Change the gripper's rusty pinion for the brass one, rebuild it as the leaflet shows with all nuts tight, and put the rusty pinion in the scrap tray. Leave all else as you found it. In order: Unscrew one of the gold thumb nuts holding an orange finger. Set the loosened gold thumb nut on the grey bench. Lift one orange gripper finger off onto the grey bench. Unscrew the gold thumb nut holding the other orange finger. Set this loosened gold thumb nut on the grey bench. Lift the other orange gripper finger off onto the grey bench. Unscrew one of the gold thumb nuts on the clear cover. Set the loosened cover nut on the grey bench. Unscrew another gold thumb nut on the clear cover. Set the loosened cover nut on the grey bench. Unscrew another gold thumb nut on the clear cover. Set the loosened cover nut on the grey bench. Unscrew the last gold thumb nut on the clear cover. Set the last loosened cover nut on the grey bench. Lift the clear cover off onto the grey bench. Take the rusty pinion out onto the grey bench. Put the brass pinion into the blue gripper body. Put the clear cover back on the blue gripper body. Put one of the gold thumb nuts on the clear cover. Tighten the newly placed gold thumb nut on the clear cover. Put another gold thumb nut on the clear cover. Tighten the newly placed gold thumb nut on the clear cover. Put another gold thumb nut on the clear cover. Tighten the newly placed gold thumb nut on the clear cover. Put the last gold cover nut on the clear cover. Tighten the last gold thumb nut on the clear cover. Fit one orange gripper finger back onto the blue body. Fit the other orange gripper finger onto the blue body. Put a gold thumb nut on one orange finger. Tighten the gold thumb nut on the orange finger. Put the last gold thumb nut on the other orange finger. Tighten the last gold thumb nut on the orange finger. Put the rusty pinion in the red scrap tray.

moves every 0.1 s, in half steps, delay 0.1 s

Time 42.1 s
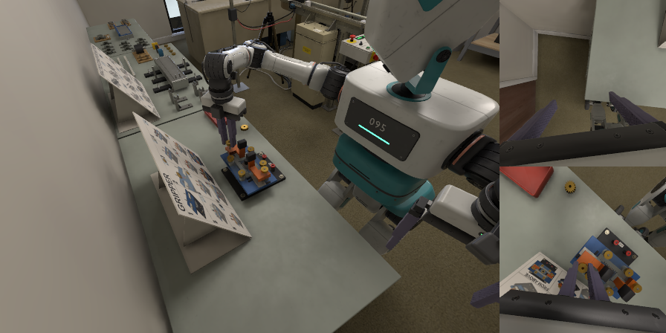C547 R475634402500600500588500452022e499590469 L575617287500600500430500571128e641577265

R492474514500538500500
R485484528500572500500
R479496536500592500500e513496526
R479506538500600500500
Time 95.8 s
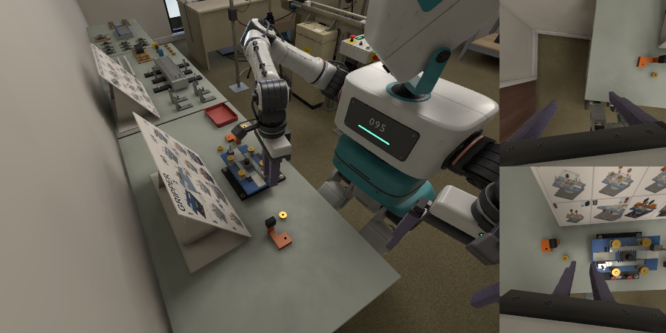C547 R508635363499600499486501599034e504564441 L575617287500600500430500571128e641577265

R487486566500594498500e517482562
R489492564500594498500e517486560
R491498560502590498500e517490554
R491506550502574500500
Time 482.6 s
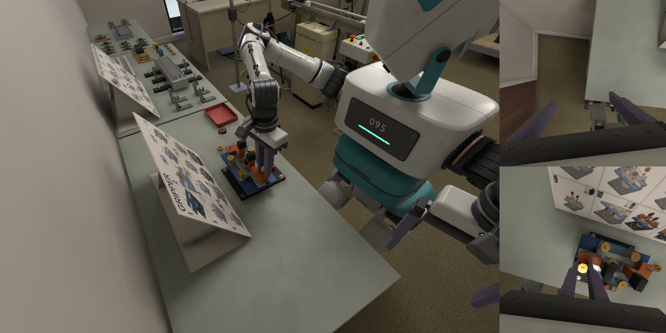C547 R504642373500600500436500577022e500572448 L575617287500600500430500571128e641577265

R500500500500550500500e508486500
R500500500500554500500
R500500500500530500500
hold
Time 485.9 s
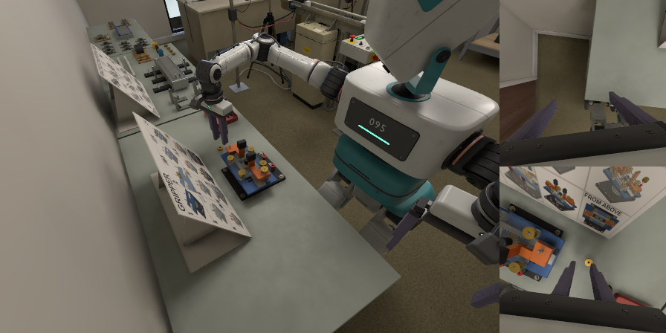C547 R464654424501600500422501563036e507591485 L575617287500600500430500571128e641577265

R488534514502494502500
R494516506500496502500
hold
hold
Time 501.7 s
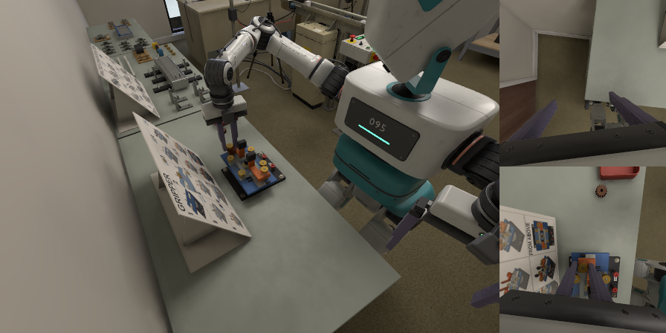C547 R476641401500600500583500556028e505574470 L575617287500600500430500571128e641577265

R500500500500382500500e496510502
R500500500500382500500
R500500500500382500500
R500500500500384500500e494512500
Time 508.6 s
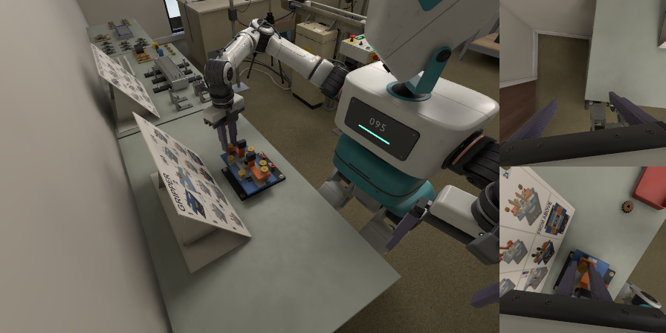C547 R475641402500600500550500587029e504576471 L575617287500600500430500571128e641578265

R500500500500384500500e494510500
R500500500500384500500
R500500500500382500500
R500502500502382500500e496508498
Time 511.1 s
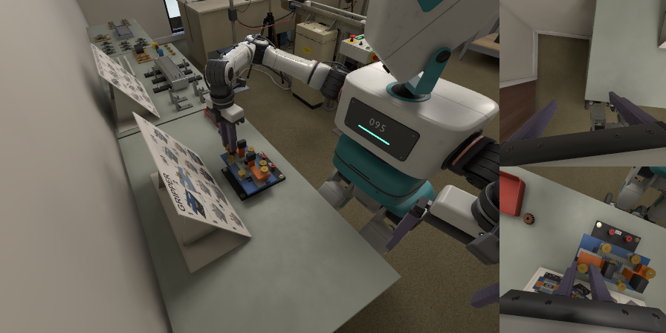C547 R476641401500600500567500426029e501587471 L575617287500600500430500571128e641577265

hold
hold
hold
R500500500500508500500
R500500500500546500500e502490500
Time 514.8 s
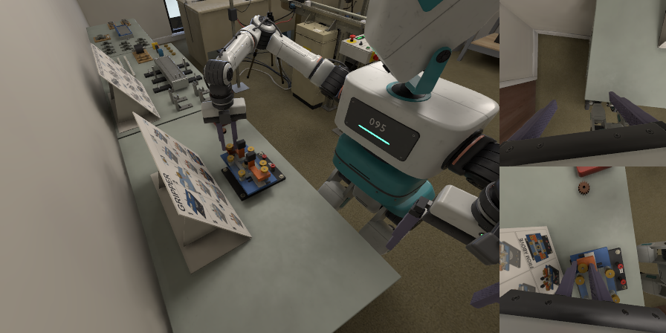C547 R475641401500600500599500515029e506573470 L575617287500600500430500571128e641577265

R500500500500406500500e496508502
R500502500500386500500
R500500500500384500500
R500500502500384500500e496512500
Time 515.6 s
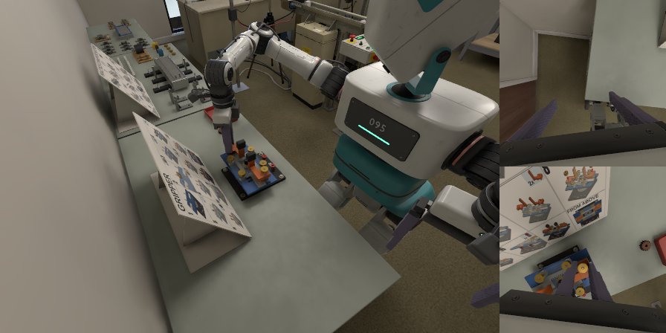C547 R475642402500600500486500599029e503579471 L575617287500600500430500571128e641577265

R500500500500382500500
R500502500500382498500e496512500
R500500500500382500500
R500500500500382500500e498506500
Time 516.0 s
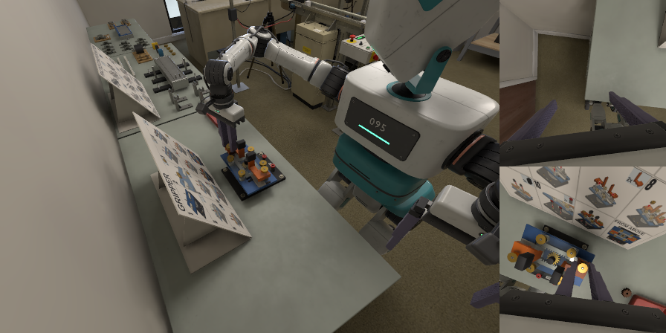C547 R475641401500600500409500541029e502581471 L575617287500600500430500571128e641577265

R500500500500384500500
R500500500500384500500
R500502500500382500500e498506500
R500500500500382500500
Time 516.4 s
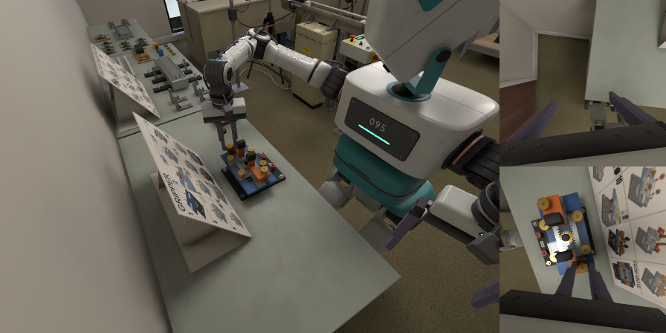C547 R475642402500600500406500466029e502583471 L575617287500600500430500571128e641577265

R500498500500384500500
R500500500500384500500e498506500
R500500500500382500500
R500500500500382500500
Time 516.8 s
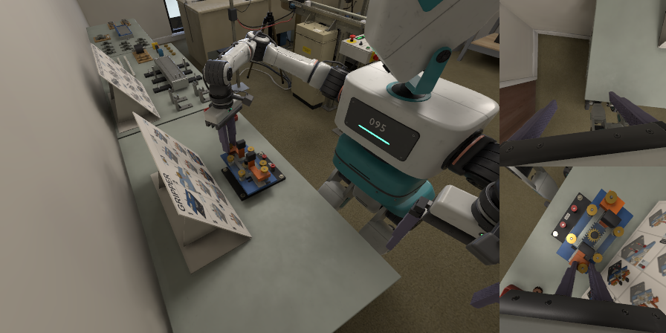C547 R475641402500600500467501406029e501585471 L575617287500600500430500571128e641577265

R500502500500384500500e498508502
R500500500498384500500
R500500500498390500500
R500500500500432500500
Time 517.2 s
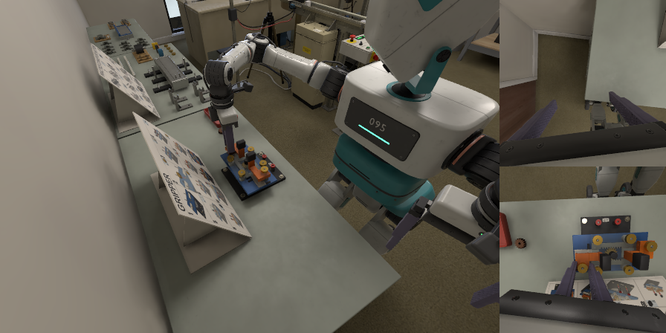C547 R475641401500600500552500415029e501587471 L575617287500600500430500571128e641577265

R500500500500476500500
hold
hold
R500500500500500500471
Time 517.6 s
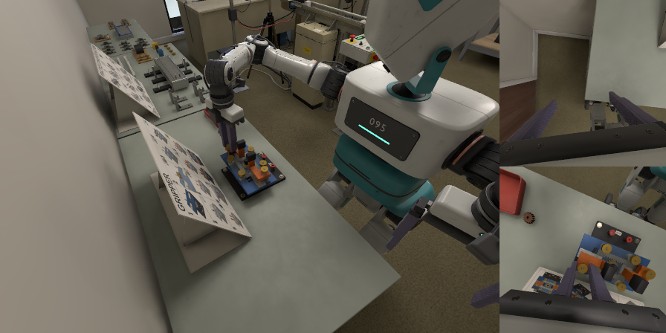C547 R475642402500600500568500427029e500587471 L575617287500600500430500571128e641577265

hold
hold
hold
R500500500500508500500e502492498
R500500500500546500500e504490502
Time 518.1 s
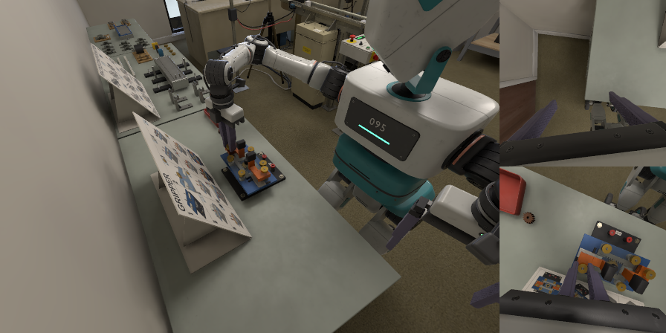C547 R475642402500600500567500426022e501587471 L575617287500600500430500571128e641577265

R500500500500586500500
R500500500500604500500
R500500500500608500500e502490498
R500500500500608500500
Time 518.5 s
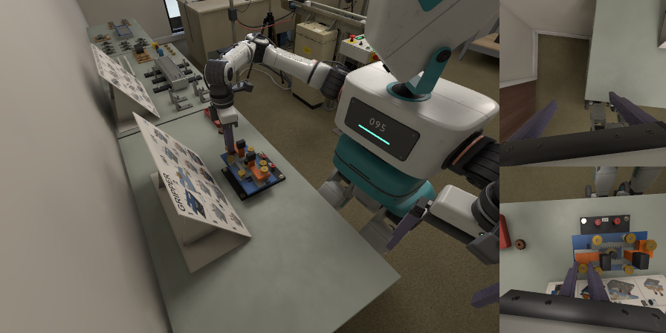C547 R475642402500600500511500401021e501585471 L575617287500600500430500571128e641577265

R500500500500608500500
R500500500500608500500e502490498
R500500500500606500500
R500500500500606500500
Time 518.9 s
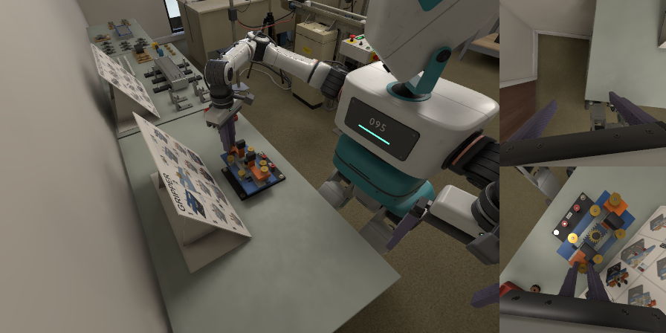C547 R475642401500600500435500424021e502584471 L575617287500600500430500571128e641577265

R500500500500608500500e504488498
R500500500502608500500
R500500500500608500500
R500500500500608500500e502492498
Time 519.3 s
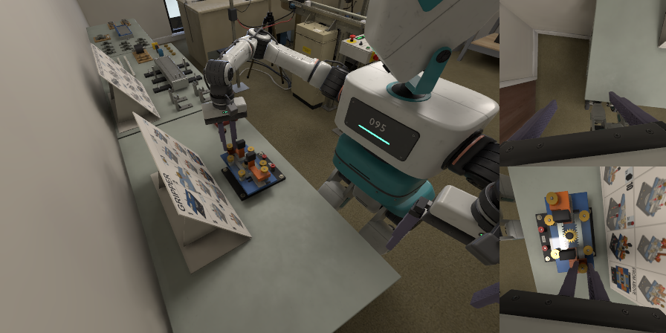C547 R475642401500600500400500495021e502582471 L575617287500600500430500571128e641577265

R500500500500608500500
R500500500500606500500e504488498
R500500500500606500500
R500500500500608500500
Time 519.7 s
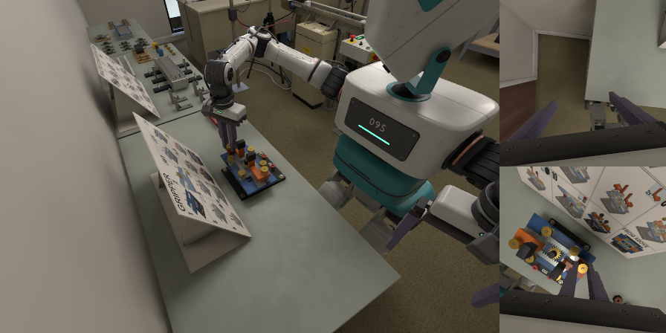C547 R475642401500600500428500569021e503580471 L575617287500600500430500571128e641577265

R500500500500608500500e504488500
R500500500500608500500
R500500500500606500500
R500500500500606500500e506486498
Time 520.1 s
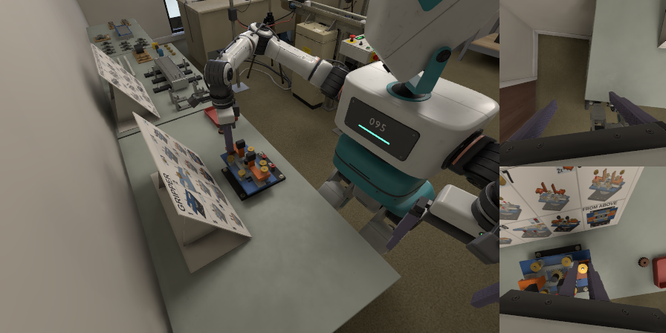C547 R475642402500600500510500599021e504578471 L575617287500600500430500571128e641577265

R500500500500608500500
R500500498500608500500
R500500498500602500500e506486498
R500500500500566502500
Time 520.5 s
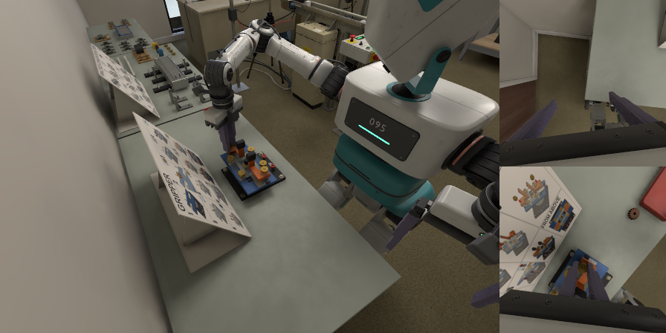C547 R476642402500600500571499570022e505575470 L575617287500600500430500571128e641577265

R500500500500526502500
hold
hold
R498500500500534500500
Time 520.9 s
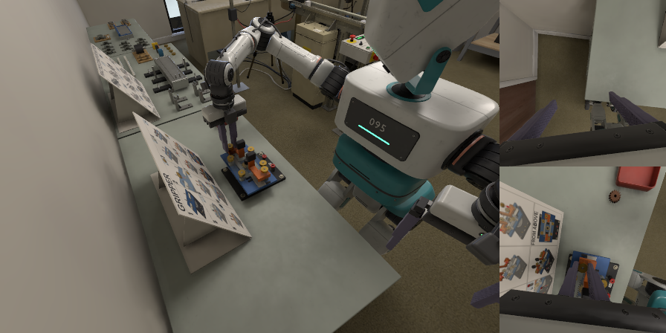C547 R476642401500600500583500555022e505574470 L575617287500600500430500571128e641577265

R498500500500560500500
R500500500500544500500
hold
hold
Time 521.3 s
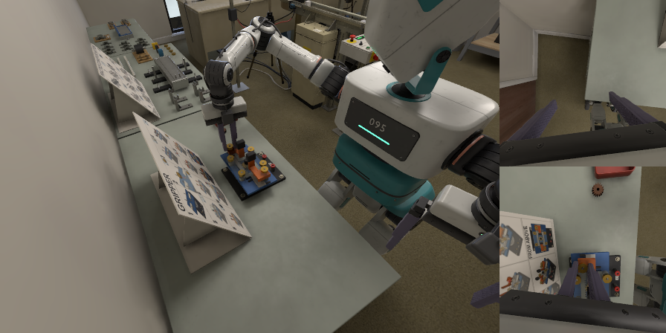C547 R476642402500600500595500530023e505574470 L575617287500600500430500571128e641577265

R500500500500502500510
R500500500500502500506
hold
hold
R500494500
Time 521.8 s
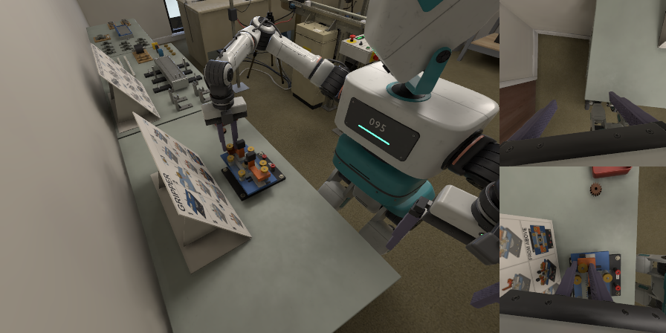C547 R476642402500600500596500529029e505574470 L575617287500600500430500571128e641577265

R500472500
R500450500
R500438500e510476494
R498440504500500500521e512476496
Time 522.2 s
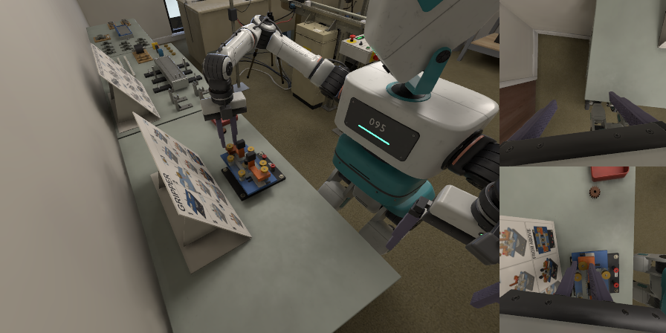C547 R475632402500600500596500529029e507571470 L575617287500600500430500571128e641577265

R493462532500502500500e512494518
R485490562500506500500e513516542
R480520576500508500500e513532554
R480542578500508498500e513542556
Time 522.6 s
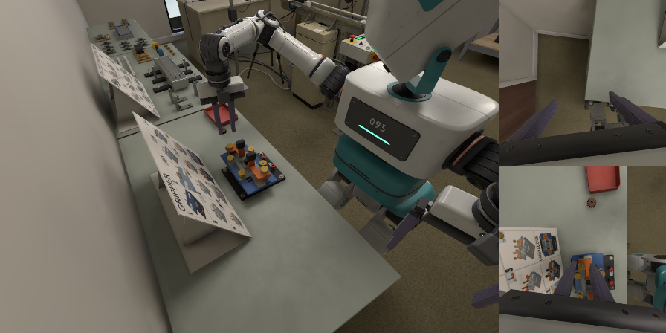C547 R473629413500600500597500525050e510573477 L575617287500600500430500571128e641577265

R480552578500506500500
R478556576502506500500
R480556576502508500500
R480554576500508500500
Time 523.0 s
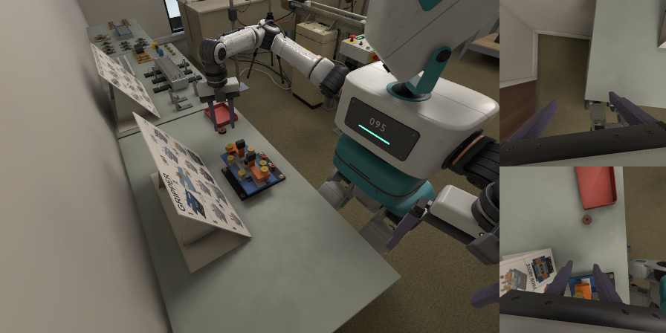C547 R469640427500600500598500521050e513584489 L575617287500600500430500571128e641577265

R480554576500508500500
R480554576502508500500e519558534
R480552572502508500500
R482548568502508500500
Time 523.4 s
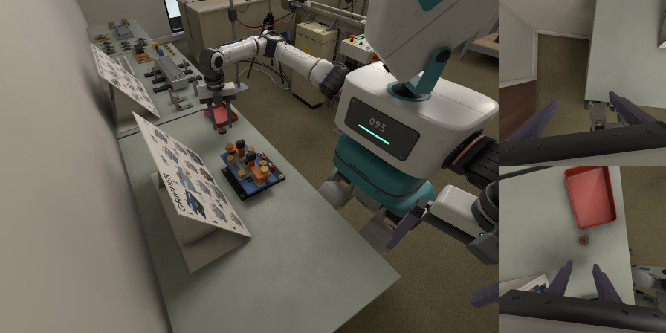C547 R464652444500600500599500515050e518596497 L575617287500600500430500571128e641578265

R487536552
R491526536500502502500
R494512518500502502500
hold
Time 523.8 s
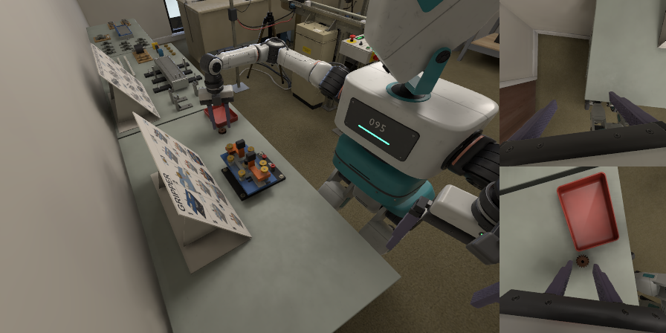C547 R462659454500600499599500511050e521601500 L575617287500600500430500571128e641578265

R500500500
hold
R500502500
R500510500
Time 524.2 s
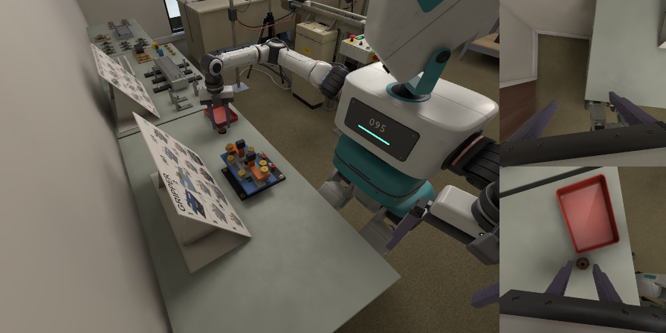C547 R462659454500600500599500511050e521601500 L575617287500600500430500571128e641578265

R500520500
R502524500
R502524500
hold
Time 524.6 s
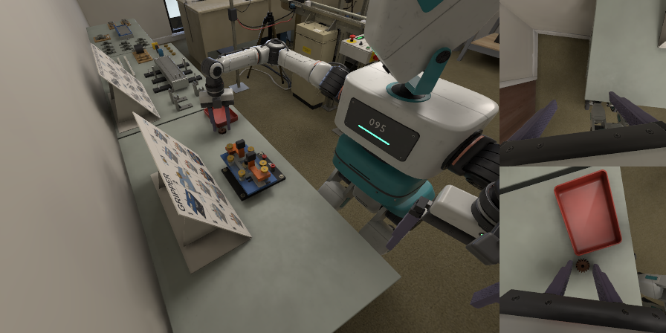C547 R462663454500600500599500511050e521602501 L575617287500600500430500571128e641578265

R500504500
R498500500500500500500
R500500500500500500460
R500500500500500500460
R500500500500500500460
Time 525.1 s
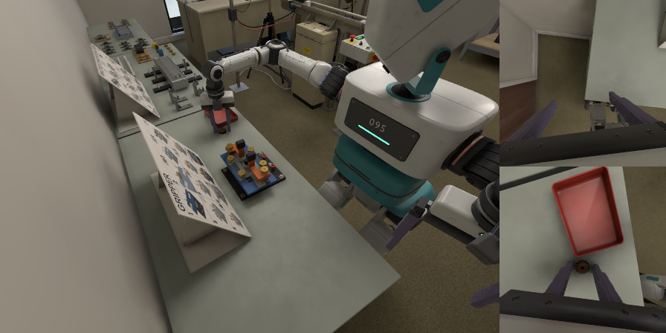C547 R462664454500600500599500511050e521602501 L575617287500600500430500571128e641578265

hold
R500500500500500500460
R500500500500500500490
R500500500500500500490
R500500500500500500490
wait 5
R500480500
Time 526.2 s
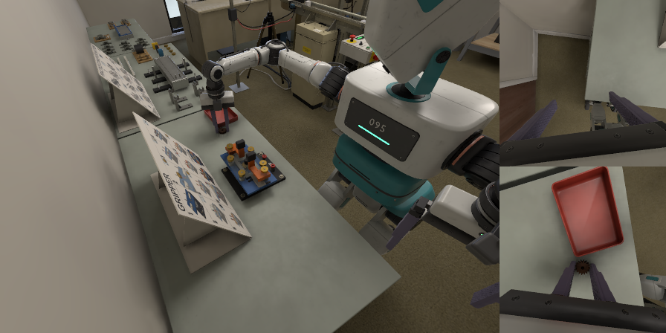C547 R462664454500600500599500511035e521602501 L575617287500600500430500571128e641578265

R500460500
R500454498
R498458504
R495466532
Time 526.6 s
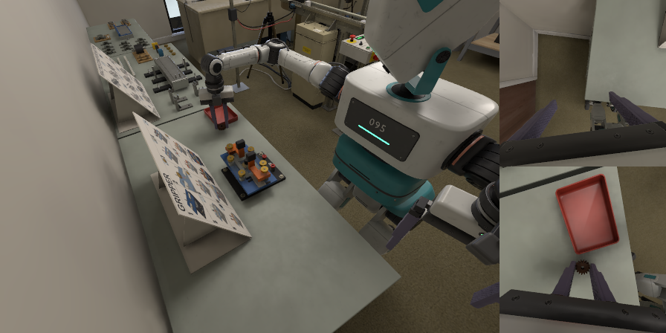C547 R462656455500600500599500511035e520601500 L575617287500600500430500571128e641578265

R493474560
R490488582
R488498588
R488506584
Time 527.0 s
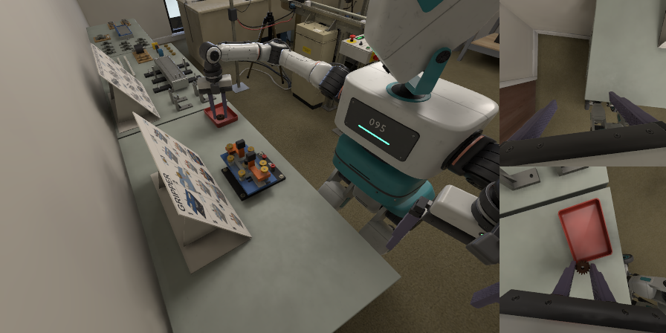C547 R460652468500600499599500511035e525605503 L575617287500600500430500571128e641578265

R490512574
R493512554
R495510534
R498506516502500500500
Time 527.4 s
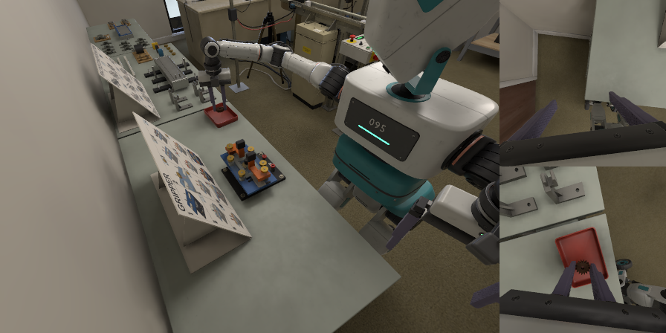C547 R458654482500600500599500511035e527608505 L575617287500600500430500571128e641578265

hold
hold
hold
R500522500
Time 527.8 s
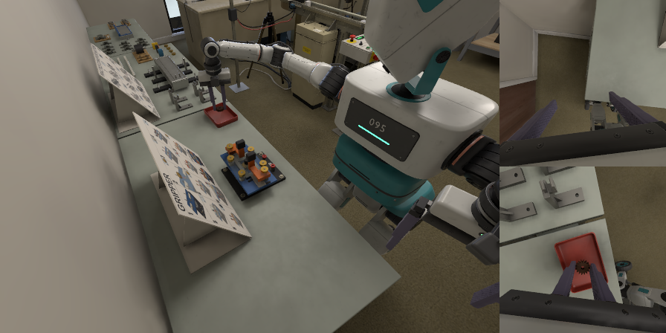C547 R458655483500600500599500511035e527608505 L575617287500600500430500571128e641578265

R500542500
R500536500
R500520500
R500512498
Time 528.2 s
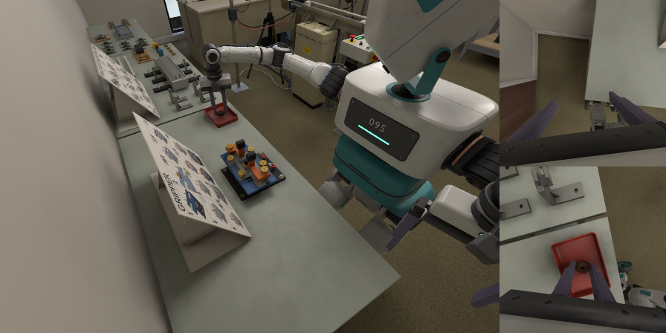C547 R458662483500600500599500511035e528609506 L575617287500600500430500571128e641578265

R500512500500500500515
hold
hold
hold
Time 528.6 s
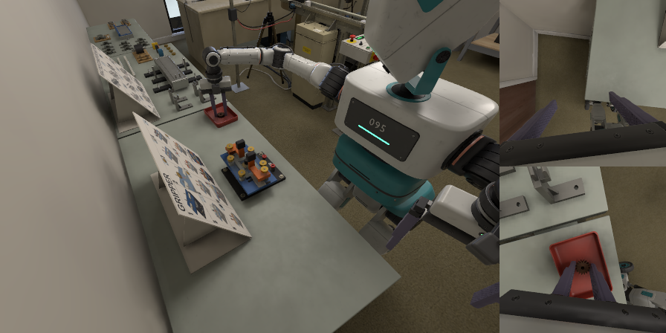C547 R458663483500600500599500511035e528609506 L575617287500600500430500571128e641578265

hold
hold
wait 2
R500480500
R500462500
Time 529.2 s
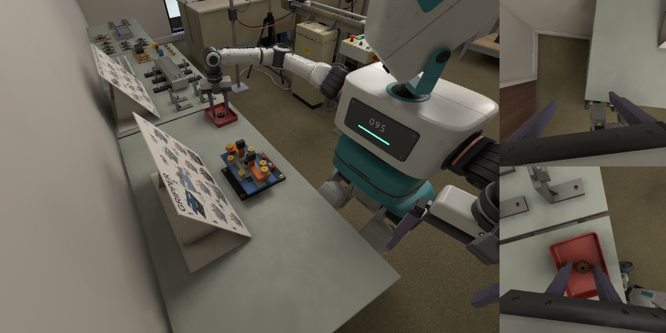C547 R458663484500600500599500511050e528609506 L575617287500600500430500571128e641578265

R500454498
R500450498500500500530
R498434500
R500422500
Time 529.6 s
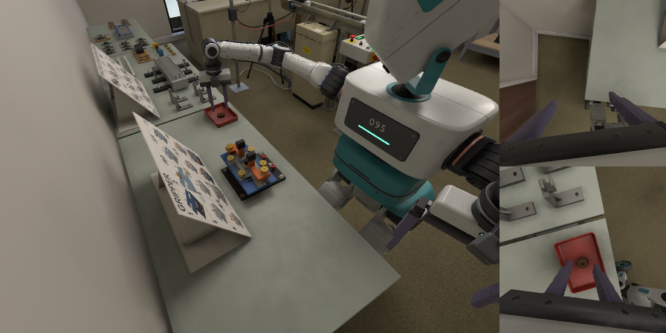C547 R458652483500600500599500511050e526606504 L575617287500600500430500571128e641578265

R500440500
R500468500
R500482500
R500482500
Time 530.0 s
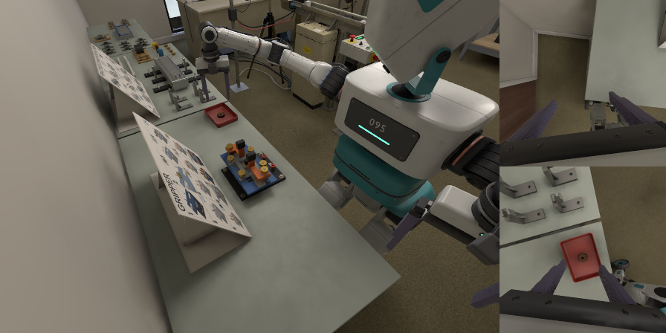C547 R458641483500600500599500511080e524603503 L575617287500600500430500571128e641578265

R500482500
R498484498
R498484498e496486496
R500482500e504476500 Le502496500
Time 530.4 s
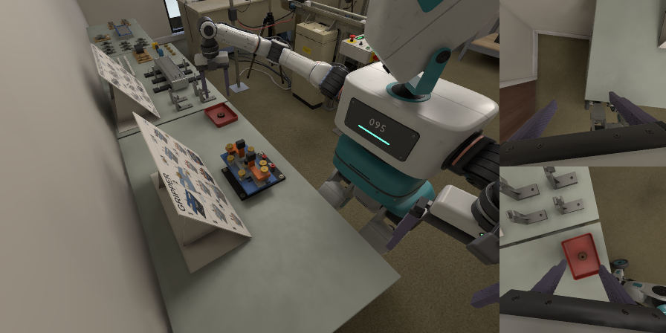C547 R458637483500600500599500511080e523601502 L575617287500600500430500571128e641577265

R502482502e504476500
R500476504
R500466504
R502468502e500468496
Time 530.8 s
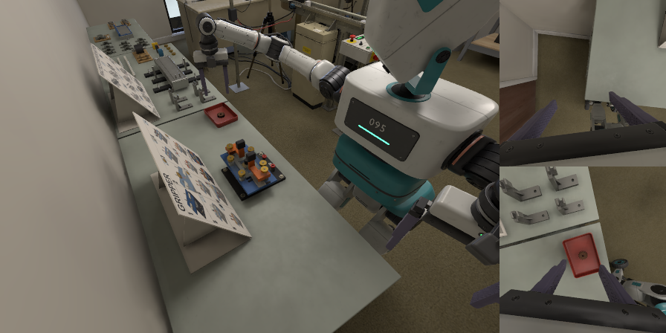C547 R458633483500600500599500511080e523596502 L575617287500600500430500571128e641577265

R500480500
R500490500
hold
hold
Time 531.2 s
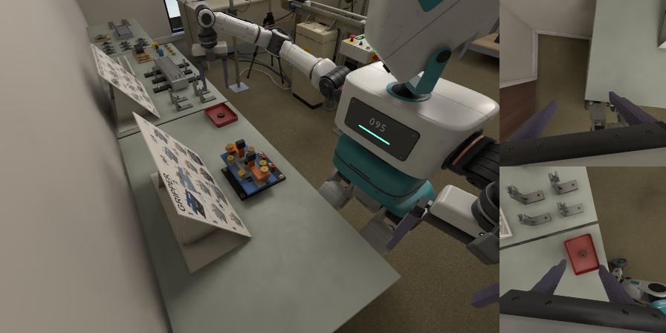C547 R458629483500600500599500511080e523594501 L575617287500600500430500571128e641577265

hold
hold
hold
hold
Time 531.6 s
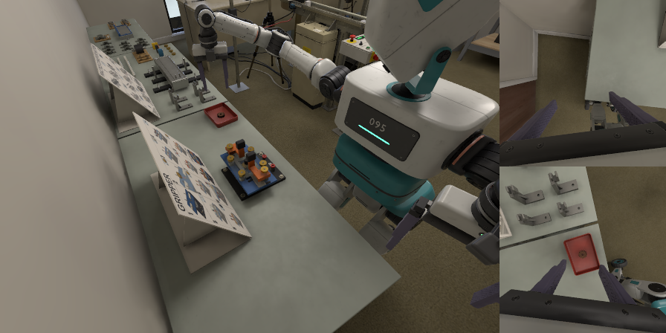C547 R458629483500600500599500511080e523594501 L575617287500600500430500571128e641577265

hold
hold
hold
hold
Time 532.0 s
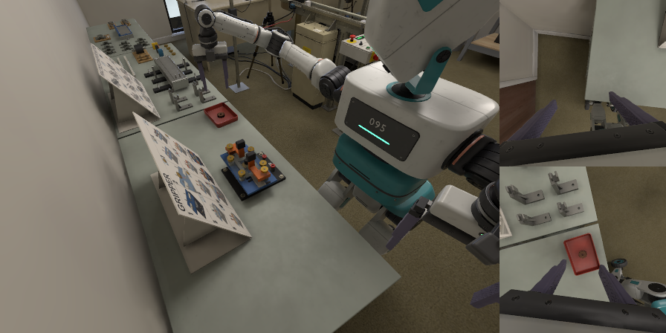C547 R458629483500600500599500511080e523594501 L575617287500600500430500571128e641577265

done
